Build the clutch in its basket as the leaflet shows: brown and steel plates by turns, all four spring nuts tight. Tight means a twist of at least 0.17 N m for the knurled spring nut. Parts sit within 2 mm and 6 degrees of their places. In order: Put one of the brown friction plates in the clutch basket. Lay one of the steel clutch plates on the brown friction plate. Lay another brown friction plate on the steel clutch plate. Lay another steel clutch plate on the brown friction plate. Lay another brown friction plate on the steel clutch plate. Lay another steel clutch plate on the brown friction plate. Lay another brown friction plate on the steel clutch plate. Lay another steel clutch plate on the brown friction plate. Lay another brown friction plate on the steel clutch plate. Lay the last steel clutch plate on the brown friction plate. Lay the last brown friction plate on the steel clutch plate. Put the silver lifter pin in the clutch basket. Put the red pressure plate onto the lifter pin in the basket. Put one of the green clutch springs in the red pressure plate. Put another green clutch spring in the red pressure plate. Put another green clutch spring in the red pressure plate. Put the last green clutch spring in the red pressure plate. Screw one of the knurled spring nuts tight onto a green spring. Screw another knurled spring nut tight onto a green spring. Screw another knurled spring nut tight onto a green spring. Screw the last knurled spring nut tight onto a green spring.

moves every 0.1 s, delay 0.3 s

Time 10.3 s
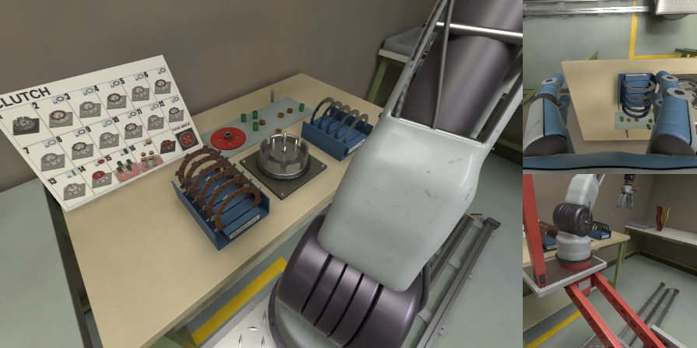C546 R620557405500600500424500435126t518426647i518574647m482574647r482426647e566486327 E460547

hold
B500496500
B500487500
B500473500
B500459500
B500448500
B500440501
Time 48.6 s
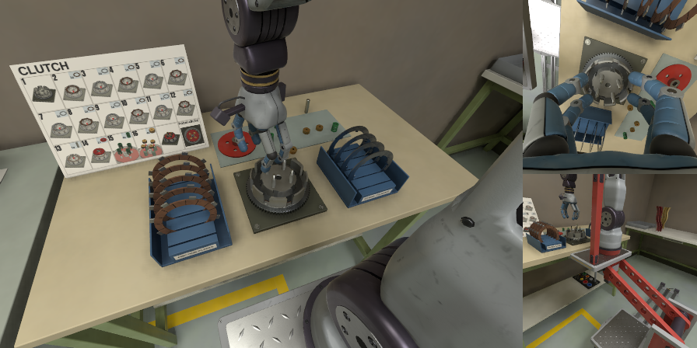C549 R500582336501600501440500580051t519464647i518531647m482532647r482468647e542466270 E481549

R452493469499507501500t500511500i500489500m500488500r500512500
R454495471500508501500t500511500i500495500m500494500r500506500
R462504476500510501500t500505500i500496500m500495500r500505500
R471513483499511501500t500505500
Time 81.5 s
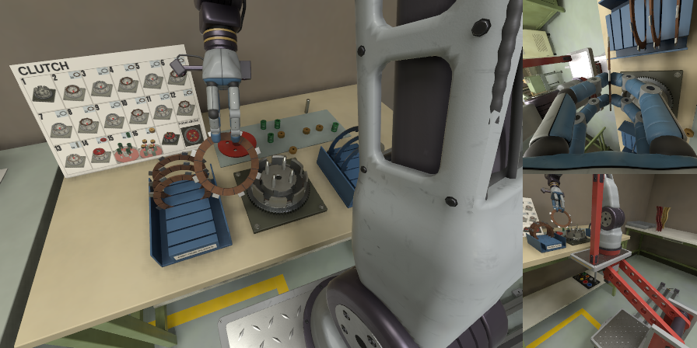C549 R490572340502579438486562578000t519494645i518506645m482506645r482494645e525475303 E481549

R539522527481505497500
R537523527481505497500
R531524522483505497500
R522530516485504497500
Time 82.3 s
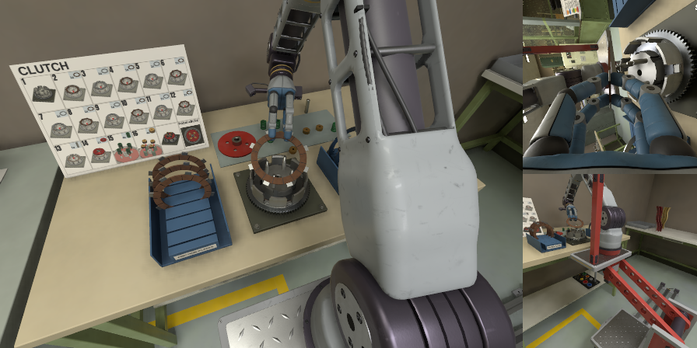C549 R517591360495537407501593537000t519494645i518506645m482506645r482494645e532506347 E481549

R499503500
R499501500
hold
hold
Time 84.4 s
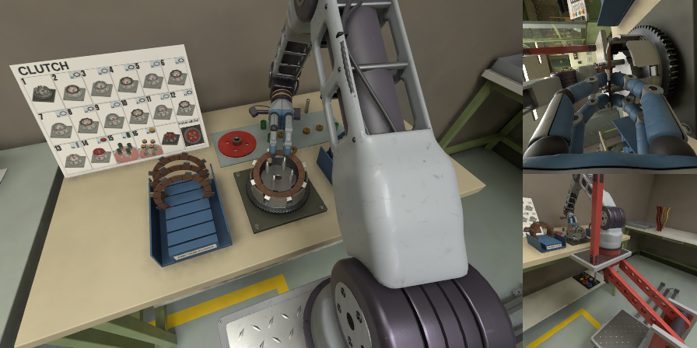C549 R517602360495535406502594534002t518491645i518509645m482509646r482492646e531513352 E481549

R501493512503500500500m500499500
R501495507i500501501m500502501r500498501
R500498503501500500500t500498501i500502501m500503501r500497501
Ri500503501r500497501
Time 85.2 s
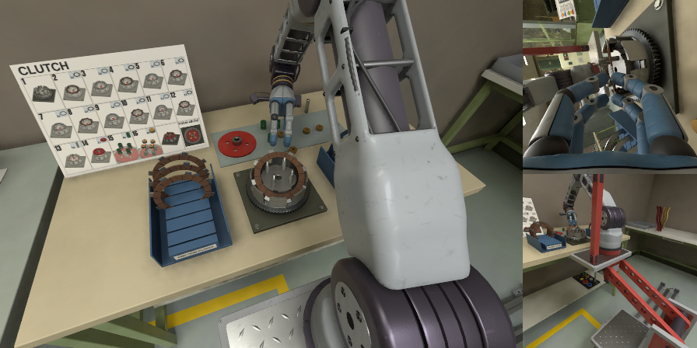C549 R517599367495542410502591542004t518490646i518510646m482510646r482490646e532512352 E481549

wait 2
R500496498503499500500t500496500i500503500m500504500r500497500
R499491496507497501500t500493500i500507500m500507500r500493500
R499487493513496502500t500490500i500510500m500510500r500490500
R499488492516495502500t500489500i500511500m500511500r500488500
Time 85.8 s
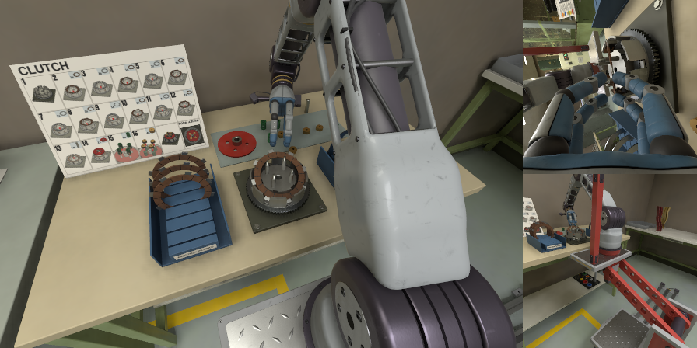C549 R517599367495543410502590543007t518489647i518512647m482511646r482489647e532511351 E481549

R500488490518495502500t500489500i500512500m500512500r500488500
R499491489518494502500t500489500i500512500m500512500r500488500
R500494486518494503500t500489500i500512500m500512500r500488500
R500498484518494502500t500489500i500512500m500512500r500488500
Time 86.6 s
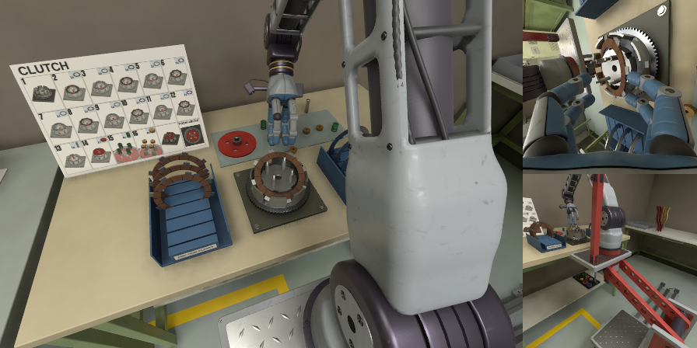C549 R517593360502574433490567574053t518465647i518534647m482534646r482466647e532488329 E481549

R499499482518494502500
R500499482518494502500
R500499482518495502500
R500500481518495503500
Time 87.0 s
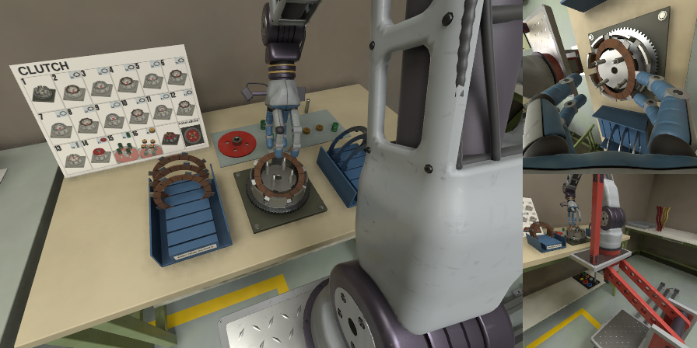C549 R517593353503590457481543588083t518450647i518549647m482549646r482451647e534475307 E481549

R500503483518495503500
R501508485517495502500
R500512491514496502500
R500514495510497502500
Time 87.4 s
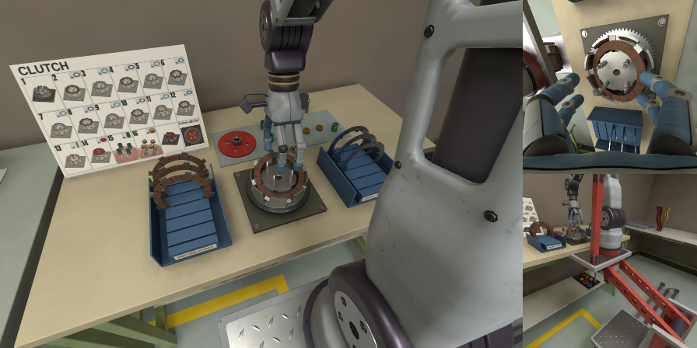C549 R517593346502598481473519594086t518449647i518551647m482551646r482449647e538469289 E481549

R501510499506498501500
hold
hold
hold
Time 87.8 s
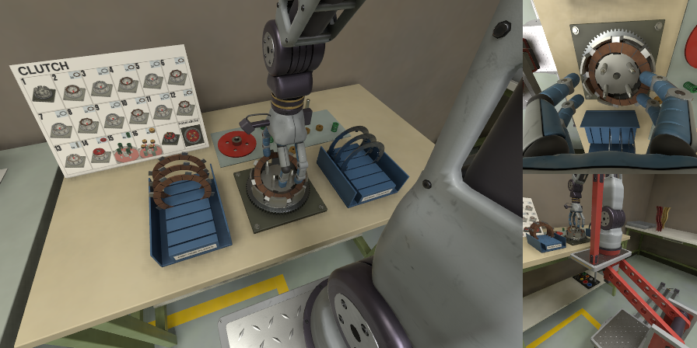C549 R517598343500600499467501595086t518449647i518551647m482551646r482449647e539467282 E481549

hold
R500501500
R500504501
R500506501501500500500
R500506501
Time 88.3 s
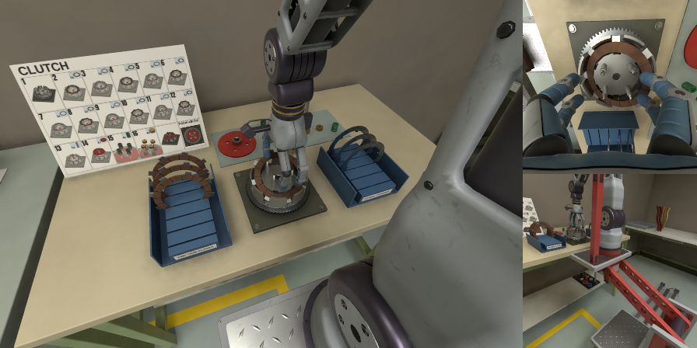C549 R517599343500600500467500594086t518449647i518551647m482551646r482449647e539467282 E481549

R500506500
R500507500
R500506500
R499506501
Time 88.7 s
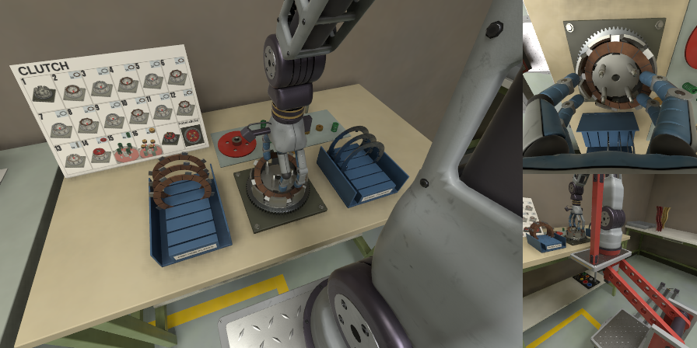C549 R517601344500600501467499594086t518449647i518551647m482551646r482449647e538468284 E481549

R499505501
R499505501
R500504502
R500504502
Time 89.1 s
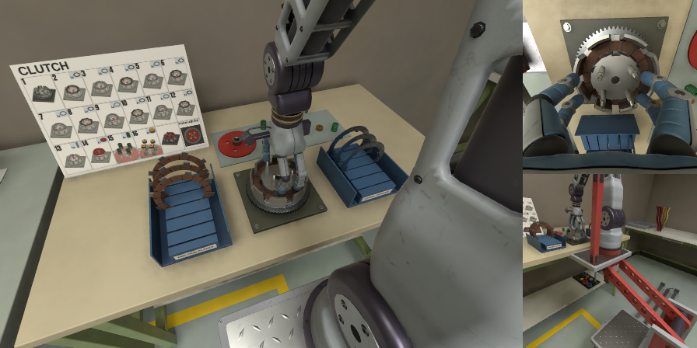C549 R517603344500600501467499594086t518449647i518551647m482551646r482449647e538468286 E481549

R500503501
R499502500
R499501501
hold
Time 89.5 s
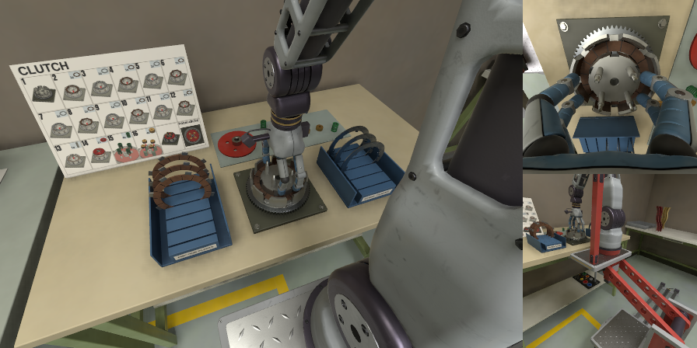C549 R517605345500600501467499594086t518449647i518551647m482551646r482449647e537469288 E481549

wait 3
R500501501
R500501502
R499500502
hold
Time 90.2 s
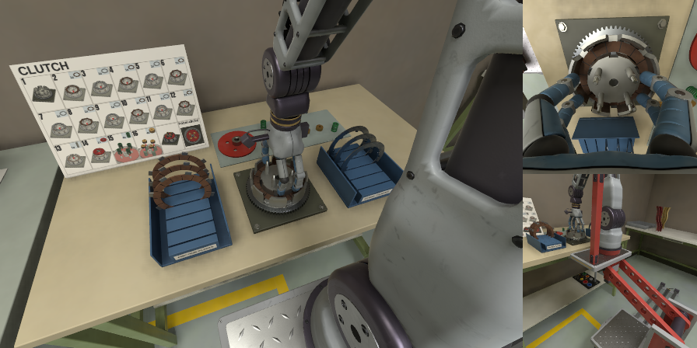C549 R517605345500600501467499594086t518449647i518551647m482551646r482449647e537469289 E481549

hold
hold
hold
hold
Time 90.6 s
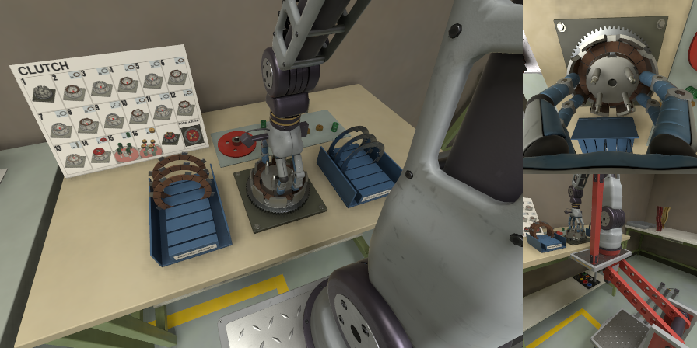C549 R517605345500600501467499594086t518449647i518551647m482551646r482449647e536469289 E481549

R500491500
R500481500t500504500i500499500m500498500r500501500
R500468499501499499500t500507500i500496500m500494500r500504500
R501461500501499497500t500510500i500492500m500491500r500508500
R508460501501500495500t500510500i500490500m500489500r500511500
R518466504501501494500i500489500m500488500r500511500
R533477507501500494500t500504500i500489500m500488500r500511500
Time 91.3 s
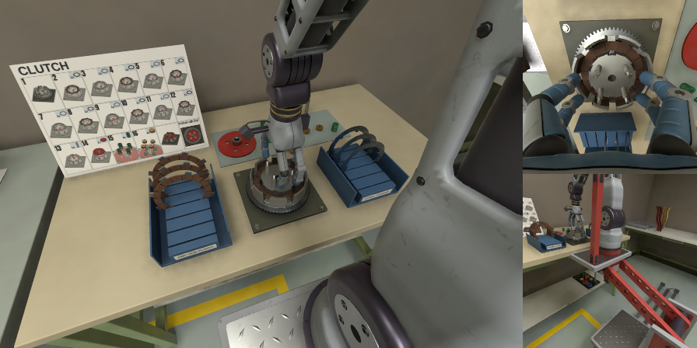C549 R517599345500600501467499594081t518453647i518550647m482549646r482450647e539467283 E481549

R546487511502500495500t500505500i500488500m500488500r500511500
R553495514501500496500t500508500i500488500m500488500r500512500
R555496514501500496500t500510500i500488500m500488500r500512500
R555498515501500495500t500511500i500488500m500488500r500513500
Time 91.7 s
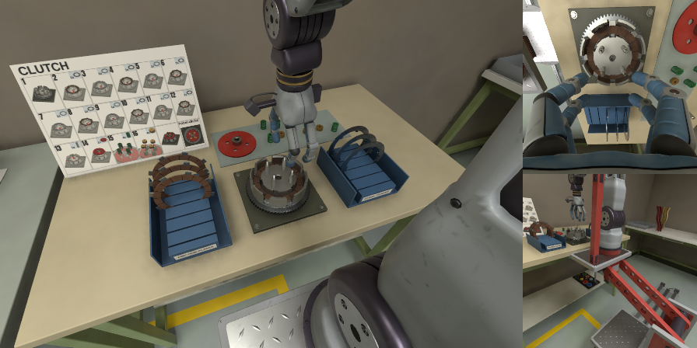C549 R526584347508600503466500594058t518463647i518536647m482534646r482464647e543466272 E481549

R554498515502500495500t500511500i500488500m500488500r500512500
R553499515502500495500t500512500i500488500m500489500r500512500
R551499513501500495500t500512500i500494500m500495500r500506500
R542506511501500495500t500506500i500494500m500496500r500506500
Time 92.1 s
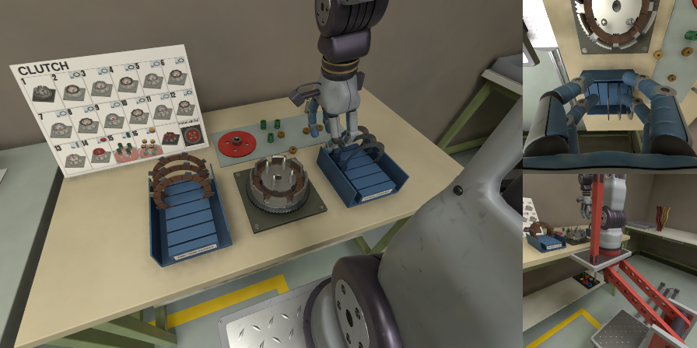C549 R548583353513599505467500594032t518474647i518523647m482520647r482478647e545466273 E481549

R531514509502500494500t500505500
R517519505502500494500t500505498i500490497m500491497r500510497
R506518503502500495500t500502500i500499500m500499500r500501500
R500512501i500501500r500499500
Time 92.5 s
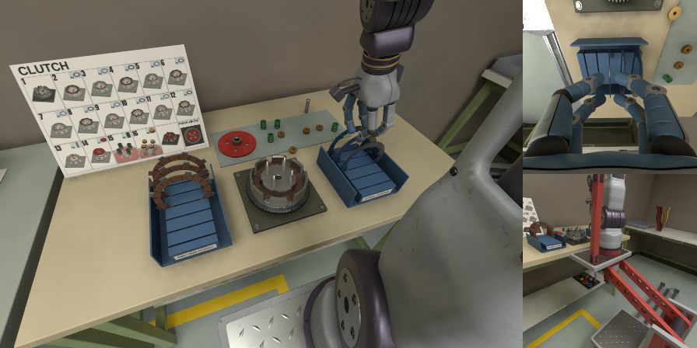C549 R565583358518598506467500594012t518486647i518514647m482513647r482486647e546466277 E481549

R500505500501500498500i500503501
hold
hold
R500501500
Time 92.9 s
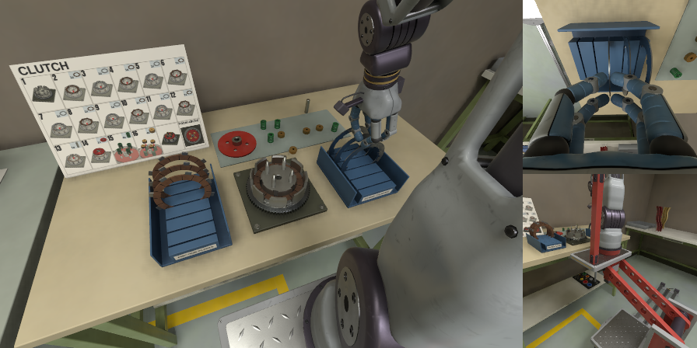C549 R570589359524597508467500594006t518489647i518511647m482510646r482490647e547467283 E481549

hold
hold
hold
R500503501
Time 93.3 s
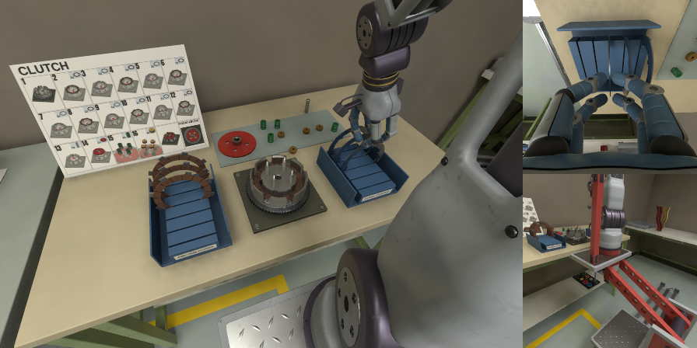C549 R570589359525597509467500594007t518488647i518511647m482511647r482488647e547467283 E481549

R499506501
R499511500
R500513499
R500513500
R500510500
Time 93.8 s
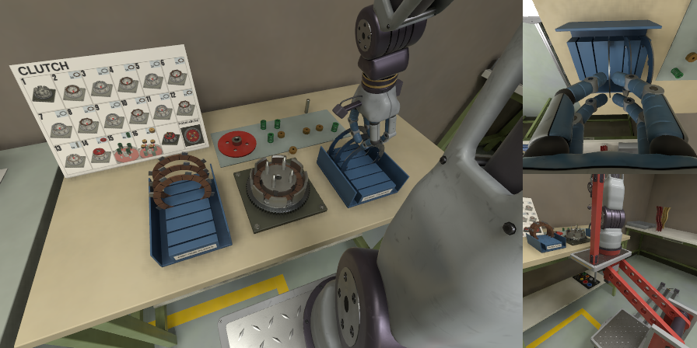C549 R570591360525597509467500594007t518488647i518511647m482511647r482488647e547468285 E481549

R500506500
hold
hold
Rt500502500i500498500m500498500r500502500
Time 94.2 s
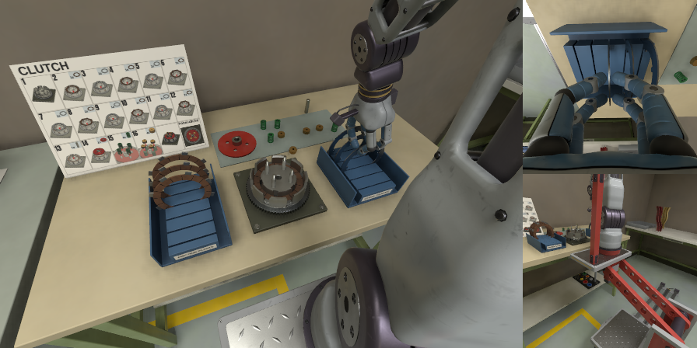C549 R570596359525597509467500594007t518488647i518511647m482511647r482488647e548468288 E481549

Rt500506500i500495500m500495500r500506500
hold
Rt500505500i500494500m500495500r500506500
Rt500507496i500490495m500490495r500510495
Rt500520488i500471482m500471482r500528482
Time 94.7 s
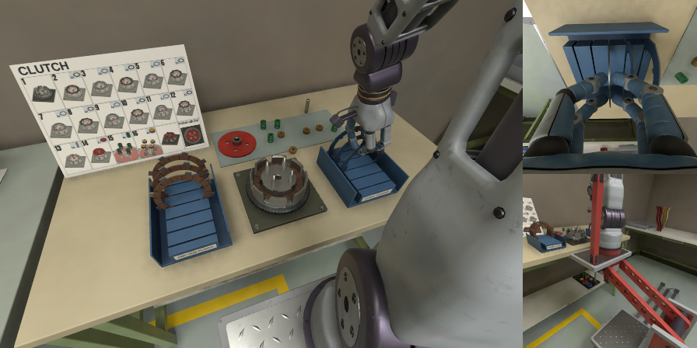C549 R570596359525597509467500594003t518491647i518510647m482510647r482490647e548468288 E481549

Rt500531477i500457464m500458465r500542465
Rt500533475i500455461m500456461r500544461
Rt500532476m500456462r500543462
Ri500456462m500457463r500543463
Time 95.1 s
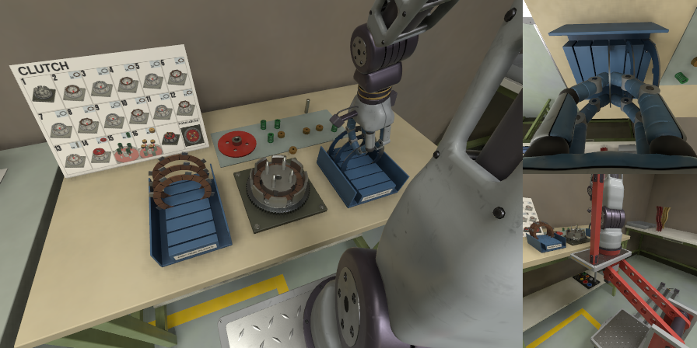C549 R570596359525597509467500594000t518495646i518506646m482506646r482495646e548468288 E481549

R500496500
R500489500
R500478500499500500500
R500467500497501500500
R497460501494501499500
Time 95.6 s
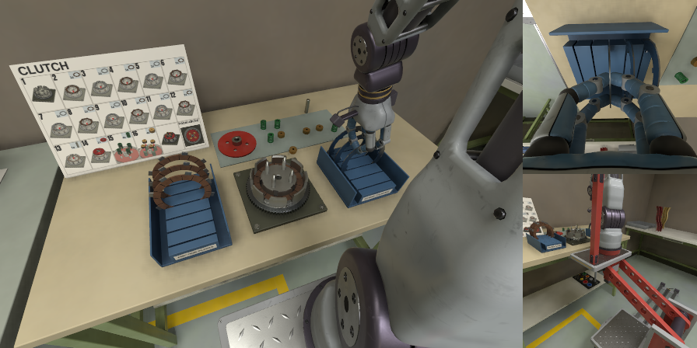C549 R570594359524597509467500594000t518495645i518506646m482506645r482495645e547468286 E481549

R493460502489502499500
R486468502484502498500
R477479502481503497500
R469488501480502497500
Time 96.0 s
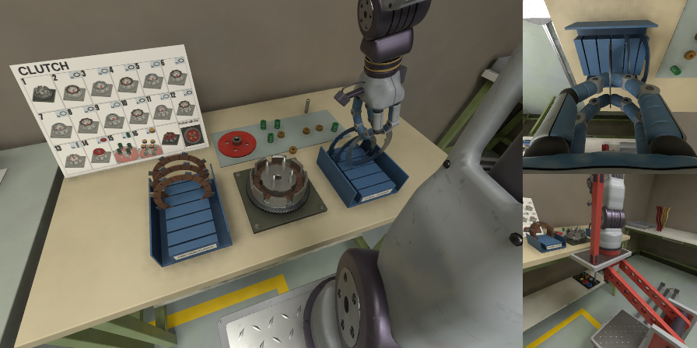C549 R569580360525597501468508594000t518495645i518506646m482506645r482495645e546467281 E481549

R465494502480503497500
R463497501480503497500
R463498502480503497500
R463499500480503498500
